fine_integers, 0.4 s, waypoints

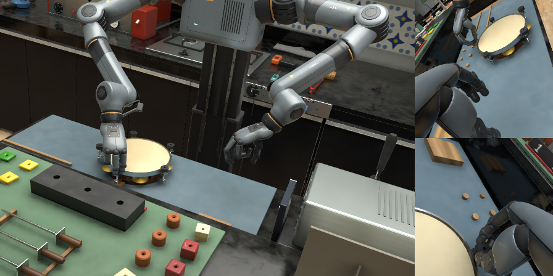R 591 -122 75, -2 0 -100, 84 54 -2, 9, tips 14 35 122, 25 59 123, 6 61 123, -13 41 57. L 455 222 142, 0 0 -100, -45 89 1, 55, tips 16 -11 123, 27 -83 125, 6 -83 125, -13 -40 66. Base. Camera 1590 374 815, -85 -20 -48, -30 94 14
59141,-12178,7451,-14926,-27429,139,882,1418,3479,12184,2465,5925,12310,560,6096,12302,-1338,4106,5747,45500,22239,14152,7224,-30543,-75,5544,1648,-1078,12322,2681,-8257,12481,560,-8286,12467,-1312,-4036,6629,0,0,0

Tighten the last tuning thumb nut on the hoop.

59300,-12020,7449,-17706,-25783,131,0,1962,6073,11079,2366,4737,11909,560,4837,11763,-1339,4266,5642,45534,22346,14103,7224,-30541,-68,5580,1656,-1055,12321,2669,-8278,12481,560,-8294,12464,-1328,-4068,6613,4,-1,5
